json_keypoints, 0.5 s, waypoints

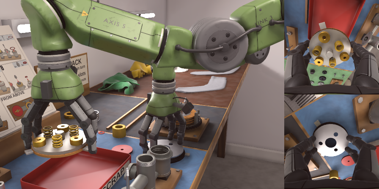R 385 128 29, 0 0 -100, 49 87 0, 79, tips 19 -49 147, 18 47 147, -18 47 147, -18 -51 146. L 546 357 131, 0 0 -100, -100 -10 0, 102, tips 19 55 148, 18 -63 148, -18 -64 147, -18 68 148. Base. Camera 247 833 391, 25 -92 -29, -96 -26 -1
{"right": {"points": [385.1, 127.3, 149.2, 360.6, 84.3, 29.1, 409.6, 170.7, 29.2], "thumb": [18.8, -48.5, 146.6], "index": [18.4, 46.8, 146.6], "middle": [-18.4, 46.8, 146.7], "ring": [-18.4, -51.1, 146.5]}, "left": {"points": [546.3, 357.2, 250.6, 485.4, 351.1, 130.6, 607.1, 362.7, 130.5], "thumb": [18.5, 55.2, 148.5], "index": [18.4, -63.1, 148.4], "middle": [-18.4, -63.6, 147.4], "ring": [-18.4, 68.3, 147.8]}, "base": [0.0, 0.0, 0.000]}

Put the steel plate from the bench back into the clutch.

{"right": {"points": [382.5, 93.4, 241.9, 361.2, 56.7, 121.9, 405.3, 129.3, 121.9], "thumb": [18.6, -36.0, 145.8], "index": [18.4, 27.8, 144.5], "middle": [-18.4, 27.8, 144.6], "ring": [-18.4, -30.4, 145.5]}, "left": {"points": [545.9, 356.9, 251.9, 492.6, 351.6, 131.9, 599.4, 361.8, 132.0], "thumb": [17.8, 38.4, 148.5], "index": [20.4, -32.0, 150.4], "middle": [-16.4, -33.7, 149.4], "ring": [-16.4, 29.3, 151.8]}, "base": [0.1, 0.0, 0.000]}
